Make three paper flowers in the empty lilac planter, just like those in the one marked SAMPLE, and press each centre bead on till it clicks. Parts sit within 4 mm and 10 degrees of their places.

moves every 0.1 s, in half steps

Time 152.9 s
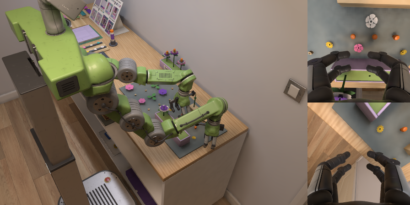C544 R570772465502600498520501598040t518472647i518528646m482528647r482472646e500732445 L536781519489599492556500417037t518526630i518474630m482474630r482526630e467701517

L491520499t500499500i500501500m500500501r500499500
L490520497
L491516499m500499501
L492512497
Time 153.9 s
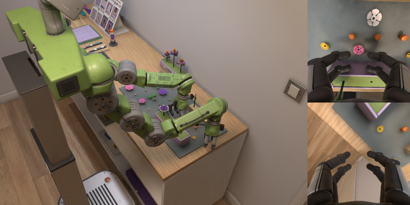C544 R570772465502600498520501598040t518472647i518528646m482528647r482472646e500732445 L535786518489599492556500417035t518525630i518475630m482475631r482525630e467704517

hold
L494496501
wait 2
L494498501
hold
L494500501
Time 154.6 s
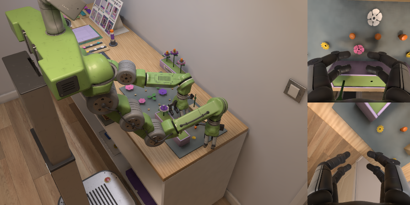C544 R570772465502600498520501598040t518472647i518528646m482528647r482472646e500732445 L535785518489599492556500417035t518525630i518475630m482475631r482525630e466704517

L492508497
L491516496
L489520495
L492520497
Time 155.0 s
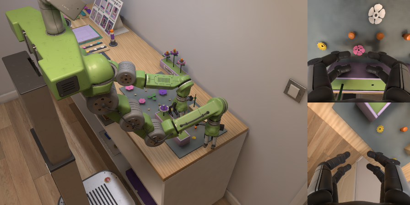C544 R570772465502600498520501598040t518472647i518528646m482528647r482472646e500732445 L534789517489599492556500417035t518525630i518475630m482475631r482525630e466705517

L491520499
L494516498
L496512499
L496506499
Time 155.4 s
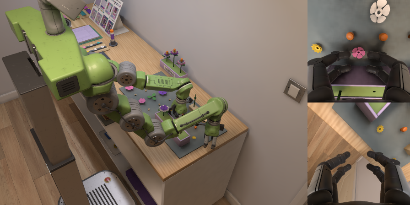C544 R570772465502600498520501598040t518472647i518528646m482528647r482472646e500732445 L533793517489599492556500417035t518525630i518475630m482475631r482525630e466706517

hold
hold
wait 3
Lt500494501i500505501m500505500r500495501
Lt500490501i500510501r500490501
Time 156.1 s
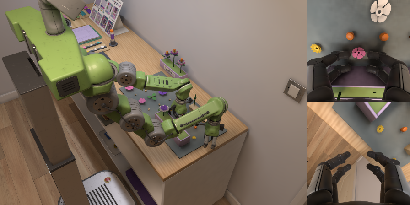C544 R570772465502600498520501598040t518472647i518528646m482528647r482472646e500732445 L533793517489599492556500417032t518524630i518476630m482476631r482524630e466706516

Lt500496500i500507500m500505500r500495500
Lt500501500i500501500m500505500r500494500
Lt500504499i500499499m500505499
Lt500502499i500503499m500502499r500498499
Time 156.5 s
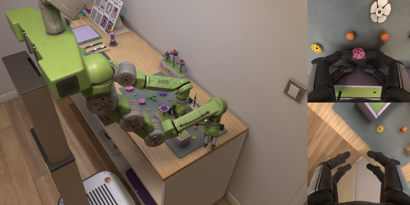C544 R570772465502600498520501598040t518472647i518528646m482528647r482472646e500732445 L533793517489599492556500417025t518521631i518480631m482482631r482516631e466706516

Lt500498499i500506498m500503498r500497498
Lm500502499r500497498
hold
Lt500497500i500504499m500501500r500498500
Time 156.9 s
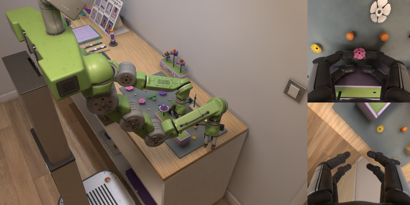C544 R570772465502600498520501598040t518472647i518528646m482528647r482472646e500732445 L533793517489599492556500417022t518521630i518483630m482485629r482513629e466706516

Lt500497499m500501500
hold
hold
hold
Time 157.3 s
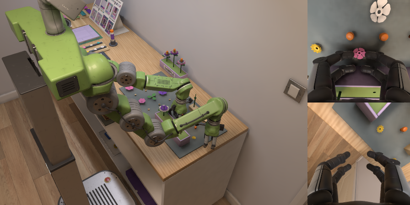C544 R570772465502600498520501598040t518472647i518528646m482528647r482472646e500732445 L533793517489599492556500417022t518520630i518482631m482486629r482512629e466706516

hold
L494496501
L496492502
L497490500
L497488500
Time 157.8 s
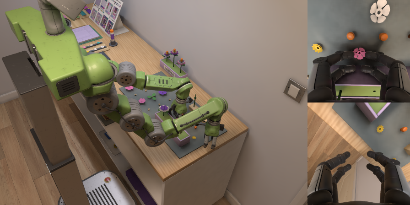C544 R570772465502600498520501598040t518472647i518528646m482528647r482472646e500732445 L533792517489599492556499417022t518520630i518483631m482486629r482512629e466706517

L496490499
hold
hold
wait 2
L499488502
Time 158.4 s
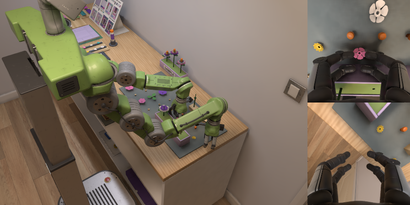C544 R570772465502600498520501598040t518472647i518528646m482528647r482472646e500732445 L533791517489599492556500417022t518520630i518483631m482486629r482512629e466706516

L500476503
L504460505
L502450507
L500440507
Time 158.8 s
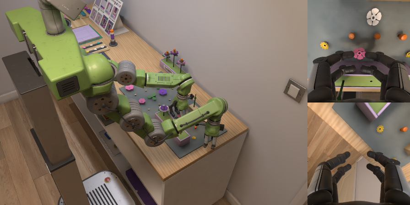C544 R570772465502600498520501598040t518472647i518528646m482528647r482472646e500732445 L535784518490599492556499417022t518520630i518483631m482486629r482512629e466704517

L498434506
L498430503
L497430500
L496434499
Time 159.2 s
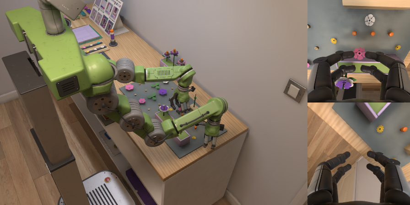C544 R570772465502600498520501598040t518472647i518528646m482528647r482472646e500732445 L535771519490599492556499417022t518520630i518483631m482486629r482512629e464701517

L493434500500498500500
Re502500501 L480440497504486498500e481482496
L465448494507474498500
L447468488508466496500
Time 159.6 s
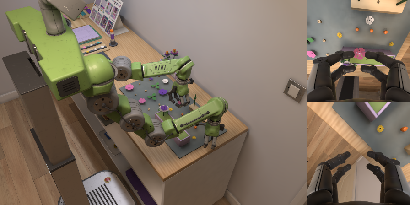C544 R570772465502600498520501598040t518472647i518528646m482528647r482472646e500733445 L532759518493600494563500422022t518520630i518483631m482486629r482512629e460698516

L435484485506464495500
L429496483506464495500
L430500484506466495500
L438508487505472496500t500496499i500505498m500502500r500499500
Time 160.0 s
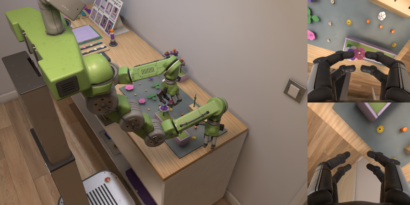C544 R570772465502600498520501598040t518472647i518528646m482528647r482472646e500732445 L519756515499600497580499440022t518520630i518483631m482486629r482512629e444706514

L448514490504478498500
L469520492
L485524497
L496516499
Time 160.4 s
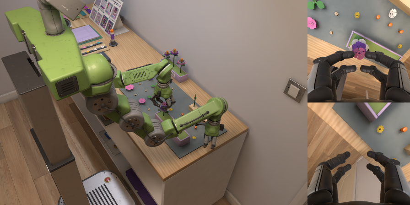C544 R570772465502600498520501598040t518472647i518528646m482528647r482472646e500732445 L513760513501600499586499448021t518520631i518483631m482487629r482511629e437711512

hold
L497500500
hold
hold
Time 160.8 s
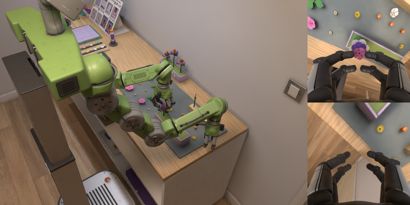C544 R570772465502600498520501598040t518472647i518528646m482528647r482472646e500732445 L513761513500600499586499448021t518520631i518483631m482487629r482511629e437711512

L497498500
hold
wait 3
L497500500
hold
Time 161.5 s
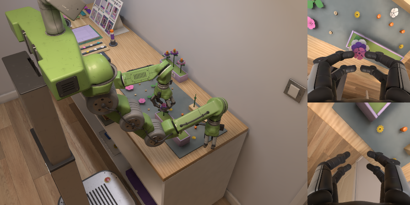C544 R570772465502600498520501598040t518472647i518528646m482528647r482472646e500732445 L513761513500600499586499448021t518520631i518483631m482487629r482511629e437711512

hold
hold
L498500503500496500500
L496502505500494500500
L496504505
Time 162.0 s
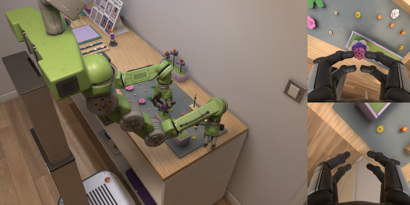C544 R570772465502600498520501598040t518472647i518528646m482528647r482472646e500732445 L513762514500600499587500450021t518520631i518483631m482487629r482511629e437712513

L495506504
L496508502
L497510500
L497512500
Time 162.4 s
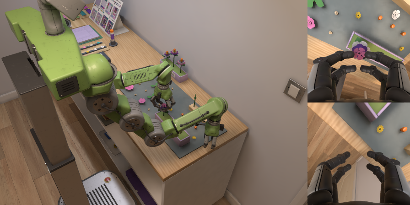C544 R570772465502600498520501598040t518472647i518528646m482528647r482472646e500732445 L513763514500600499587499451021t518520631i518483631m482487629r482511629e437712513

L494514501
L494514501
hold
hold
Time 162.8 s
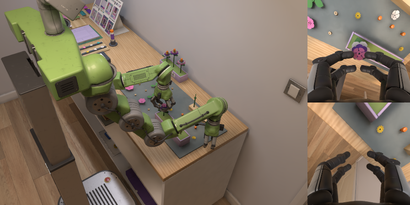C544 R570772465502600498520501598040t518472647i518528646m482528647r482472646e500732445 L513763514501600499587499451022t518519629i518482630m482487629r482511629e437713513

L494508501
L494502501
L494498501
L496496499
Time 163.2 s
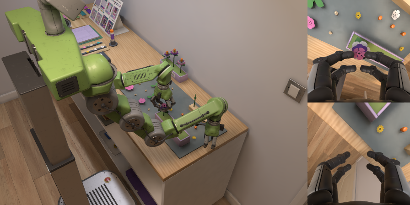C544 R570772465502600498520501598040t518472647i518528646m482528647r482472646e500732445 L513763514500600499587499451021t518519631i518483631m482487629r482511629e437712513

hold
hold
hold
hold
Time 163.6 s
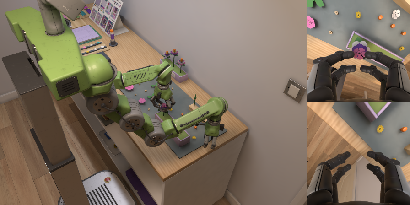C544 R570772465502600498520501598040t518472647i518528646m482528647r482472646e500732445 L513762514500600499587500451021t518519631i518483631m482487629r482511629e437712513

hold
hold
hold
hold
hold
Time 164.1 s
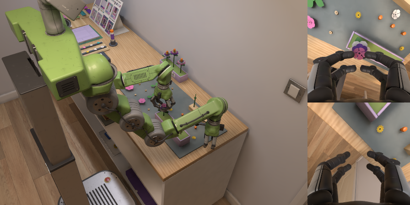C544 R570772465502600498520501598040t518472647i518528646m482528647r482472646e500732445 L513762514500600499587500451021t518519631i518483631m482487629r482511629e437712513

L496500499
L496502499
L497504500
L497504500
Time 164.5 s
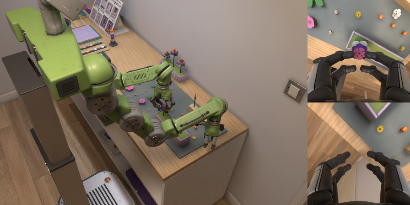C544 R570772465502600498520501598040t518472647i518528646m482528647r482472646e500732445 L513763514500600499587500451021t518519631i518483631m482487629r482511629e437712513

hold
L497500500
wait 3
L497500500
L500504500
